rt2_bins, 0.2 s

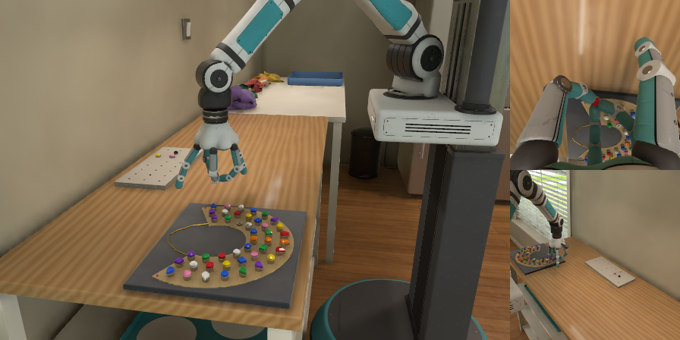R 536 320 66, 0 -1 -100, -68 73 -1, 9, tips 0 -12 132, 90 -29 145, 7 11 132, -8 10 132, -89 -29 145. Base. Camera 260 1251 444, 18 -92 -34, -98 -19 -1

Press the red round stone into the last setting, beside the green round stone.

0 103 166 126 129 128 130 255 128 128 128 128 128 128 128 128 128 128 128 128 128 128 128 128 128 128
